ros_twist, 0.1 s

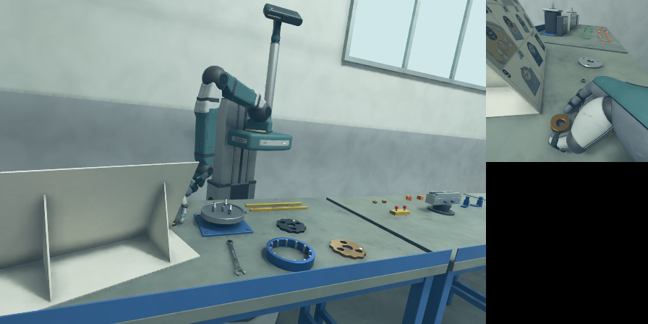R 215 -501 14, 54 -25 -80, -42 -91 0, 26, tips 16 18 124, 15 75 125, 7 43 70. Base. Camera 1010 -874 404, -75 63 -18, 63 77 10

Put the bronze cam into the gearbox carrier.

twist: {linear: {x: 0.005, y: -0.005, z: 0.004}, angular: {x: 0.25, y: 0.84, z: 0.81}}
gripper: {position: 0.027}
thumb: {thumb_x: 0.000, thumb_y: 0.000, thumb_z: 0.000}
index: {index_x: 0.000, index_y: 0.000, index_z: 0.000}
middle: {middle_x: 0.000, middle_y: 0.000, middle_z: 0.000}
cmd_vel: {linear: {x: 0.000, y: 0.000}, angular: {z: 0.00}}
